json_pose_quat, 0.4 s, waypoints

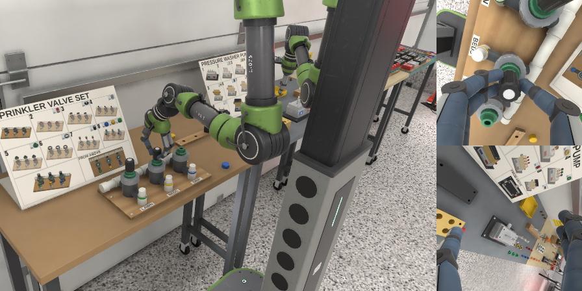R 388 -485 261, 53 -46 -71, 53 -47 71, 126, tips 0 -75 146, 12 74 147, -12 74 147. L 380 213 127, 0 0 -100, 95 31 0, 20, tips 0 21 145, 12 -16 146, -12 -17 146. Camera -433 893 792, 55 -67 -50, -73 -67 11
{"right": {"position": [0.388, -0.485, 0.261], "rotation": [0.347, 0.841, 0.383, 0.159], "gripper": 0.126, "thumb": [0.000, -0.075, 0.146], "index": [0.012, 0.074, 0.147], "middle": [-0.012, 0.074, 0.147]}, "left": {"position": [0.380, 0.213, 0.127], "rotation": [0.002, -0.587, -0.810, 0.002], "gripper": 0.020, "thumb": [0.000, 0.021, 0.145], "index": [0.012, -0.016, 0.146], "middle": [-0.012, -0.017, 0.146]}}

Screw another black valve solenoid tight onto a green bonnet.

{"right": {"rotation": [0.346, 0.841, 0.383, 0.159]}, "left": {"position": [0.379, 0.213, 0.128], "rotation": [0.002, -0.588, -0.809, 0.003], "gripper": 0.025, "thumb": [0.000, 0.024, 0.145], "index": [0.012, -0.019, 0.146], "middle": [-0.012, -0.021, 0.146]}}
